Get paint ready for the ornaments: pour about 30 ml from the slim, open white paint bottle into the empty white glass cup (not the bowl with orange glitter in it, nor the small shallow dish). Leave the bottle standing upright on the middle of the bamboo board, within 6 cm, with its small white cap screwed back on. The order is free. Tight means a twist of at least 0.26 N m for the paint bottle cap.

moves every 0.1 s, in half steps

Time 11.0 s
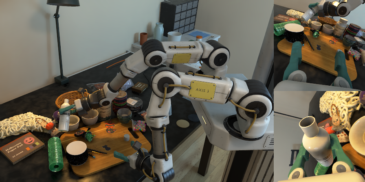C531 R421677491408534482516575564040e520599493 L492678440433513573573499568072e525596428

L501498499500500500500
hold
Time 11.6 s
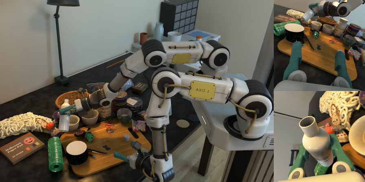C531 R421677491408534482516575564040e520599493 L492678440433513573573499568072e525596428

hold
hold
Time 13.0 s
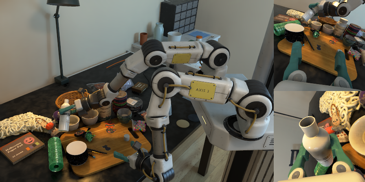C531 R421677491408534482516575564040e520599493 L492678440433513573573499568072e525596428

R503502497489504497500
R504506496476508496500
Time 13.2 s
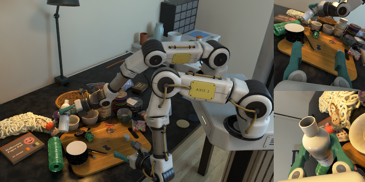C531 R421677491408535482518578560040e520599493 L492678440433513573573499568072e525596428

R503510494466512495500
R500512494462514493500
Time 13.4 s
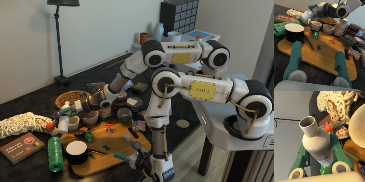C531 R421679490408534482522585548040e519600495 L492678440433513573573499568072e525596428

R499512496457516492500
R499512496457516492500
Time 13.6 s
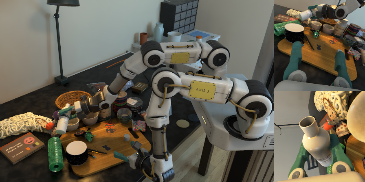C531 R421680489408534483527591533040e519602497 L492678440433513573573499568072e525596428

R497510497457516492500
R496508501456516491500
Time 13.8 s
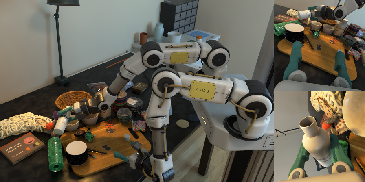C531 R420682489408534483532593516040e519603499 L492678440433513573573499568072e525596428

R496510501457514492500
R494510503459514493500e497524531
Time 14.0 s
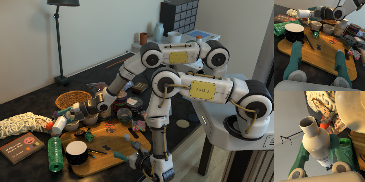C531 R419683489408535482535594499040e518605501 L492678440433513573573499568072e525596428

R497506503473510496500
R503502503486504497500
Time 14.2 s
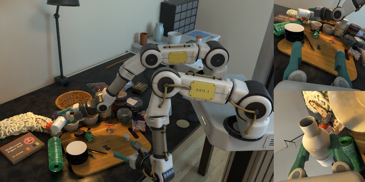C531 R419684490408534482536593490040e518607504 L492678440433513573573499568072e526596428

L503498500
hold
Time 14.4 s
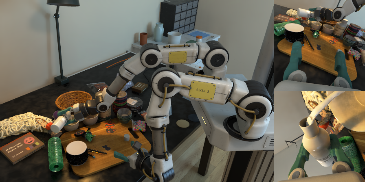C531 R419684490408534482537592489040e518607505 L492678440433513573573499568072e526596428

hold
hold
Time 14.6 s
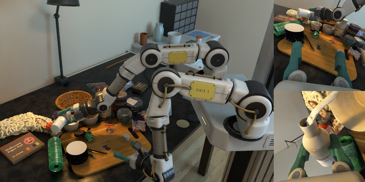C531 R419684490408535482537592489040e518607505 L492678440433513573573499568072e526596428

hold
hold
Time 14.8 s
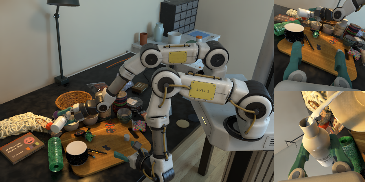C531 R419684490408535482537592489040e518607505 L492678440433513573573499568072e526596428

hold
hold
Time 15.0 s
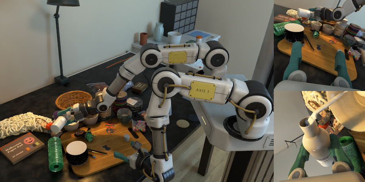C531 R419684490408535482537592489040e518607505 L492678440433513573573499568072e526596428

hold
hold
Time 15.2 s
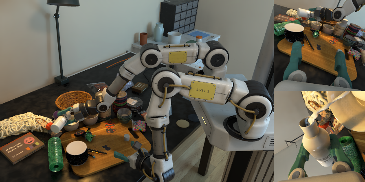C531 R419684490408535482537592489040e518607505 L492678440433513573573499568072e526596428

hold
hold
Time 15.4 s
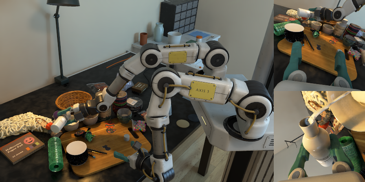C531 R419684490408534482537592489040e518607505 L492678440433513573573499568072e526596428

hold
hold
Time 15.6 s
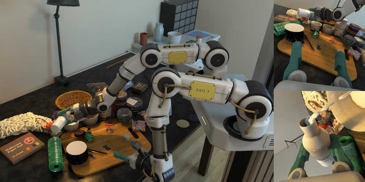C531 R419684490408534482537592489040e518607505 L492678440433513573573499568072e526596428

hold
hold
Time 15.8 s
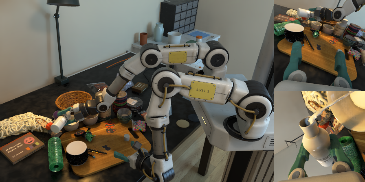C531 R419684490408534482537592489040e518607505 L492678440433513573573499568072e526596428

hold
hold
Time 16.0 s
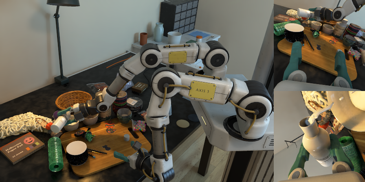C531 R419684490408534482537592489040e518607505 L492678440433513573573499568072e526596428

hold
hold
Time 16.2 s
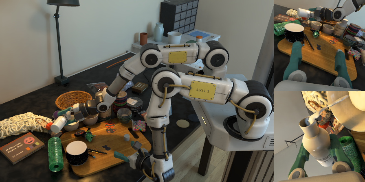C531 R419684490408534482537592489040e518607505 L492678440433513573573499568072e526596428

hold
R503496500501500501500
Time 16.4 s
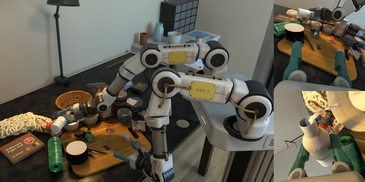C531 R419684490408534482537592489040e518607505 L492678440433513573573499568072e526596428

R504494499509498503500
R506492497520492503500
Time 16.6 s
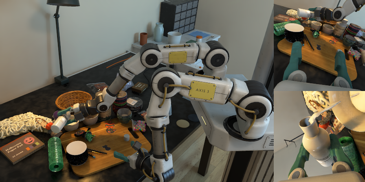C531 R419684490408534482536593492040e518606504 L492678440433513573573499568072e526596428

R508486497535488507500
R511482497547484509500
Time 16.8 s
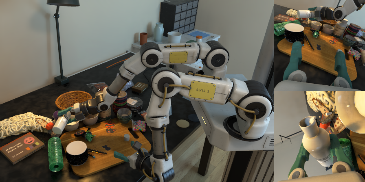C531 R420682489408534482533594509040e518605502 L492678440433513573573499568072e526596428

R511480500552482509500
R510478501554480511500
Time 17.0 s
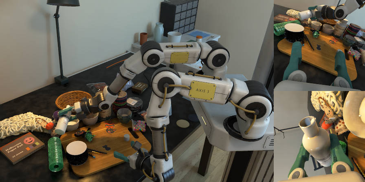C531 R421681490408535483529591530040e519602499 L492678440433513573573499568072e526596428

R509476506551480511500
R509478508550482509500
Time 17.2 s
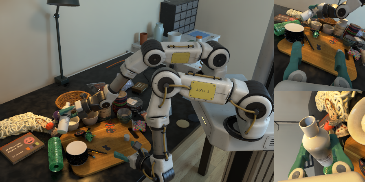C531 R422679490408535482524586545040e519600496 L492678440433513573573499568072e526596428

R506482508540486508500
R504488504527490507500
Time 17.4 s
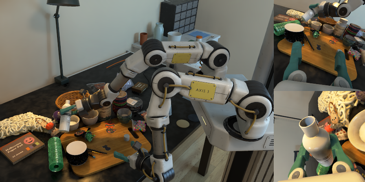C531 R422677491408535482517577561040e520599493 L492678440433513573573499568072e526596428

R503492503513494504500
hold
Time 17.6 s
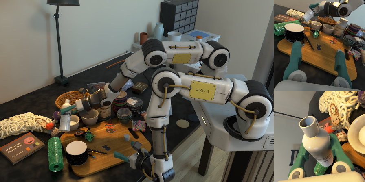C531 R422677491408534482515575564040e520599492 L492678440433513573573499568072e526596428

hold
hold
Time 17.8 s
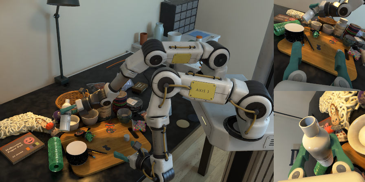C531 R422677492408534482515575564040e520599493 L492678440433513573573499568072e526596428

hold
hold
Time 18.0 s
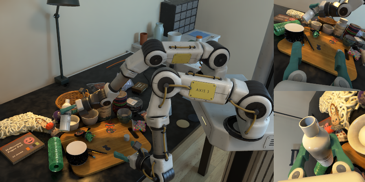C531 R422677492408534482515575564040e520599493 L492678440433513573573499568072e526596428

hold
hold
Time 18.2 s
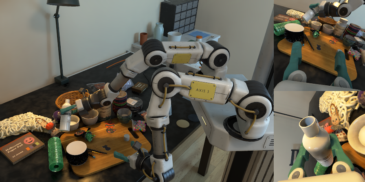C531 R422677492408534482516575564040e520599493 L492678440433513573573499568072e526596428

hold
hold
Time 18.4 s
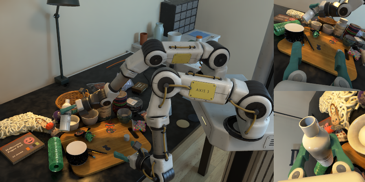C531 R422677492408534482516575564040e520599493 L492678440433513573573499568072e526596428

hold
hold
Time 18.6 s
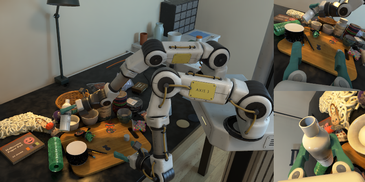C531 R422677492408534482516575564040e520599493 L492678440433513573573499568072e526596428

hold
hold
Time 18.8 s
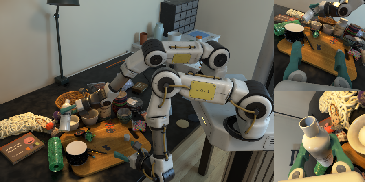C531 R422677492408534482516575564040e520599493 L492678440433513573573499568072e526596428

hold
hold
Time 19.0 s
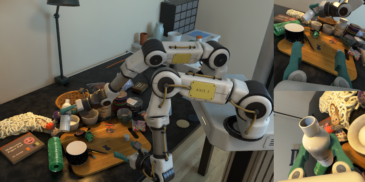C531 R422677492408534482516575564040e520599493 L492678440433513573573499568072e526596428

hold
hold
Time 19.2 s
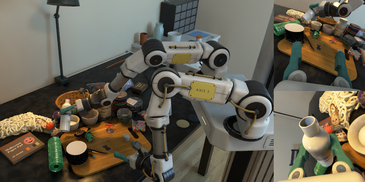C531 R422677492408534482516575564040e520599493 L492678440433513573573499568072e526596428

hold
hold
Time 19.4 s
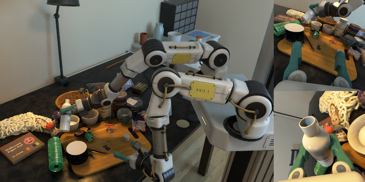C531 R422677492408534482516575564040e520599493 L492678440433513573573499568072e526596428

hold
hold
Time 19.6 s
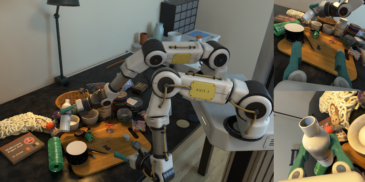C531 R422677492408534482516575564040e520599493 L492678440433513573573499568072e526596428

R513490496507500501500
R527480490517500503500
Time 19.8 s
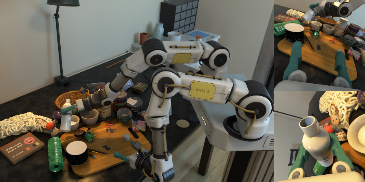C531 R424676491408534483515573567040e520598492 L492678440433513573573499568072e526596428

R549470478534498505500e521458450
R568464471551496508500e536450429
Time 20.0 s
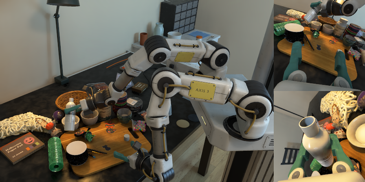C531 R428674489407535486514567573040e523593487 L492678440433513573573499568072e526596428

R579466468562492508500
R583470469569490506500
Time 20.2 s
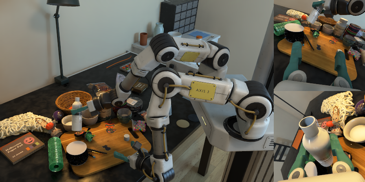C531 R438670486407535492508543590040e528587478 L492678440433513573573499568072e526596428

R583480475569488506500
R583490478565488505500
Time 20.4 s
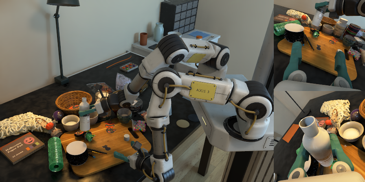C531 R447668483406535496503520598040e534585469 L492678440433513573574499568072e526596428

R585506479550492504500
R583522484531496503500
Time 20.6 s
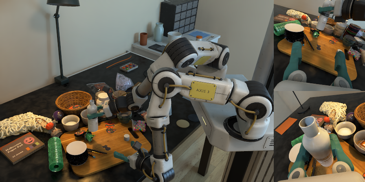C531 R456669481406535499501504600040e541585461 L492678440433513573573499568072e526596428

R575540492516496501500e524528467
R561554498e507538482
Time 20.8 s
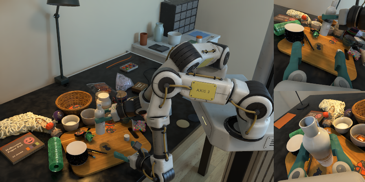C531 R464674480406534499499500600040e544587457 L492678440433513573573499568072e526596428

R540560502501496501500e496548490
R521554504
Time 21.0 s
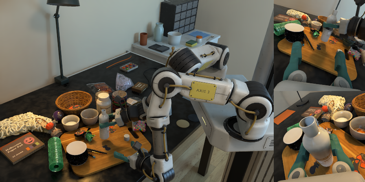C531 R467680480406534498498500600040e544592456 L492678440433513573573499568072e526596428

R511538503
R506524500
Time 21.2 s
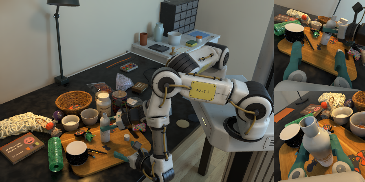C531 R467684481406534498498500600040e543597456 L492678440433513573573499568072e526596428

R504510499
R503502500501500499532
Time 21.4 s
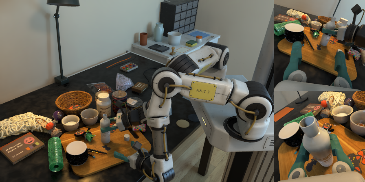C531 R468685480406534498498499600040e543598456 L492678440433513573573499568072e526596428

hold
hold
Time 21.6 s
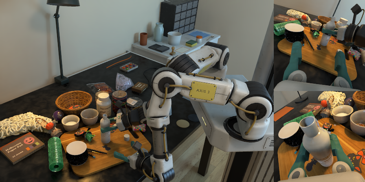C531 R468685480406534498498499600040e543598456 L492678440433513573573499568072e526596428

hold
hold
